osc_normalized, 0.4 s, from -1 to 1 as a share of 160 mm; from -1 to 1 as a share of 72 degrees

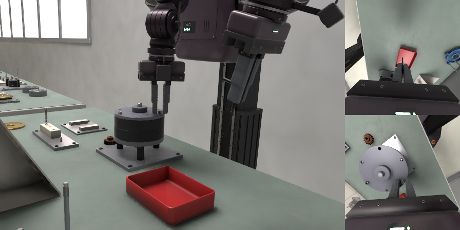R 378 128 136, 0 0 -100, -87 49 0, 16. L 459 428 222, 4 -26 -97, 99 14 0, 5. Base. Camera 855 725 293, -64 -74 -22, -76 65 4

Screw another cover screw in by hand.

[-0.001, 0.000, 0.001, -0.002, 0.005, 0.662, 0.71, 0.000, 0.000, 0.000, 0.000, 0.000, 0.000, 1.00, 0.000, 0.000, 0.000]
